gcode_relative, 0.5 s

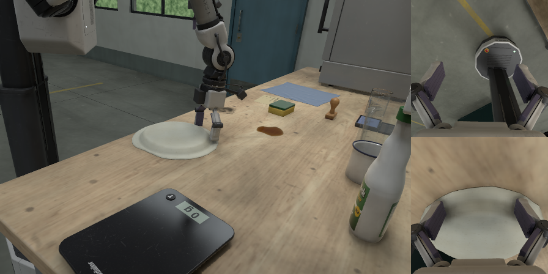R 505 -418 9, -8 -2 -100, 25 -97 0, 96. L 563 247 229, 0 0 -100, 0 -100 0, 96. Camera 347 -1163 346, 19 89 -42, 98 -17 8

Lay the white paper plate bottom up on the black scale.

T1 G91 G1 X-62.1 Y-17.1 Z0.8
T2 G91 G1 X-0.1 Y-0.3 Z0.1
